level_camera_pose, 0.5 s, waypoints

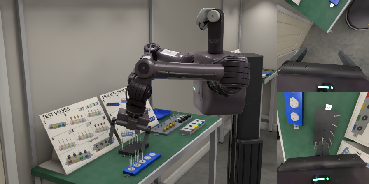R -17 625 1758, 0 100 0, -96 0 29, 1. L -50 459 1171, -24 96 12, 97 25 -2, 110. Base. Camera 1519, 0 22 97, 100 2 0
R496656690500600500404500529001 L488615543476596512597525498110 B500500500

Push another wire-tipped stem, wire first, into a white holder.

R500652649500600501404500529000
